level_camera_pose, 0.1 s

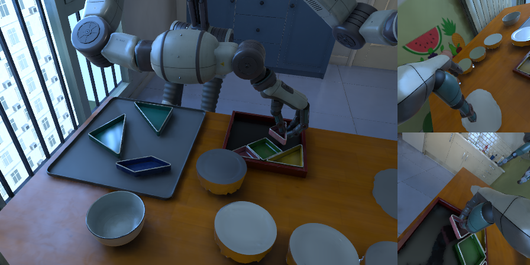R 271 528 701, 8 100 -2, 96 -8 -26, 0, tips 22 50 153, 30 68 154, 6 69 154. L 524 366 506, 0 100 0, 53 0 85, 119, tips 21 13 152, 30 -130 154, 6 -130 154. Camera 596, 1 62 79, 100 -2 0
R568632425508600498596492474000t500500500i500500500m500500500 L631592376500600500553500585119t500500500i500500500m500500500

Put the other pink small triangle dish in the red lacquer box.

R567633425509600498596491474000t502515494i499490496m500495498
